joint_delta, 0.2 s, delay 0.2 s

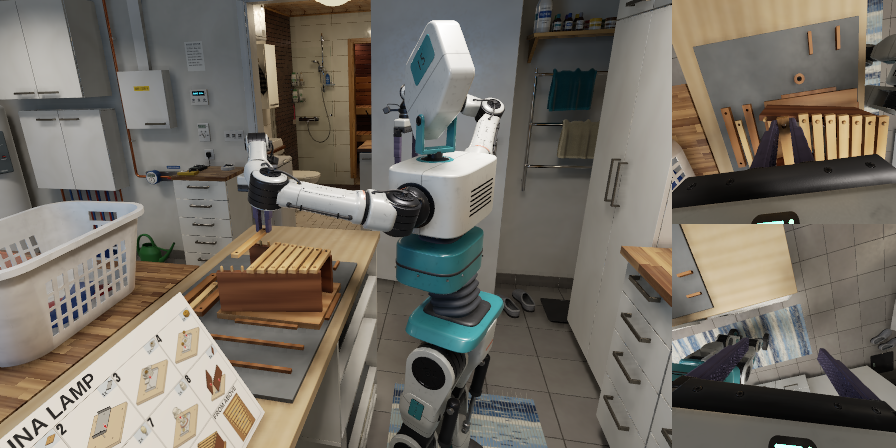R joints -8 122 34 103 -53 103 -150, 349 -368 322, 0 0 -100, 0 -100 0, 128. L joints 107 41 -91 83 -79 101 156, 515 244 210, 1 1 -100, -92 -38 -2, 20. Torso joints 409. Base. Camera -419 1098 647, 57 -75 -33, -80 -60 -3

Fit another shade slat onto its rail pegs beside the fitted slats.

R501500500501499500501500 L486525492549502481521490 B500500500
